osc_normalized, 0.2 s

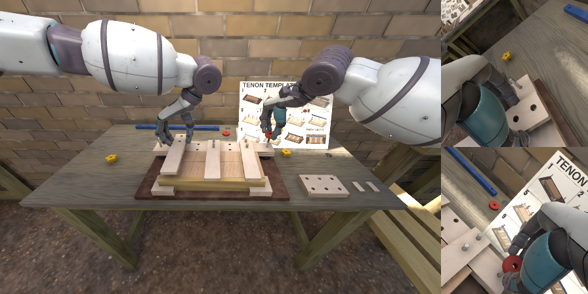R 762 -98 141, 0 0 -100, 90 43 0, 30, tips 22 33 153, 30 83 154, 6 84 154. L 696 241 116, -6 -2 -100, 14 -99 1, 44, tips 22 -24 153, 30 -88 154, 6 -89 155. Camera 263 13 427, 79 12 -60, 15 -99 0

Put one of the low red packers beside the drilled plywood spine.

[0.000, 0.000, 0.000, 0.000, 0.000, 0.000, 0.73, 0.000, 0.000, 0.000, 0.000, 0.000, 0.000, 0.000, 0.000, 0.000, 0.003, 0.002, -0.017, 0.000, 0.000, 0.000, 0.51, 0.000, 0.000, 0.000, 0.000, 0.000, 0.000, 0.000, 0.000, 0.000]
